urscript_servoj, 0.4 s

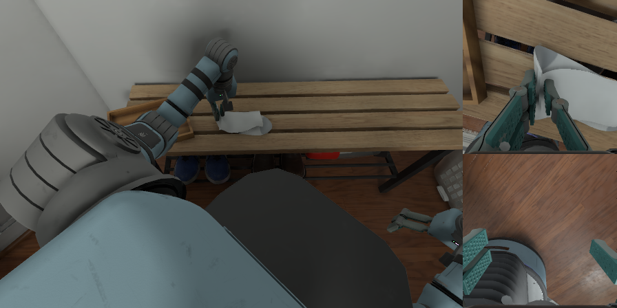R joints 32 0 83 0 -115 0, 454 -212 490, 0 0 -100, 0 -100 0, 120. L joints 23 33 89 24 -110 58, 405 420 503, 2 13 -99, 88 -47 -5, 9. Torso joints 12. Camera 81 48 1078, 36 35 -86, 69 -72 -1
servoj([0.5573, -0.0008, 1.4527, -0.0021, -2.0007, -0.0004]) # right
rq_move(0) # right
servoj([0.4074, 0.5736, 1.5480, 0.4273, -1.9255, 1.0127]) # left
rq_move(235) # left
set_torso([0.012])

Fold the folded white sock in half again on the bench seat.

servoj([0.4352, 0.3619, 1.6251, -0.0638, -2.0215, 0.8935]) # left
rq_move(243) # left
